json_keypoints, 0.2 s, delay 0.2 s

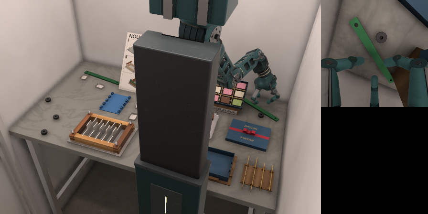R 539 -202 45, 0 0 -100, -4 100 0, 49, tips 0 -35 142, 27 16 137, -28 16 137. Base. Camera -785 -247 1012, 71 31 -63, 40 -92 0
{"arm": {"points": [539.4, -202.2, 164.8, 540.6, -236.9, 44.8, 538.0, -167.6, 44.8], "thumb": [0.0, -34.9, 142.0], "index": [27.4, 15.8, 137.0], "middle": [-27.9, 16.1, 137.4]}, "base": [0.0, 0.0, 0.000]}

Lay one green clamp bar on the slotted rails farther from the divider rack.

{"arm": {"points": [539.4, -202.3, 159.6, 540.5, -234.9, 39.7, 538.0, -169.9, 39.6], "thumb": [0.0, -30.7, 136.6], "index": [26.0, 15.3, 136.1], "middle": [-25.8, 15.2, 136.2]}}
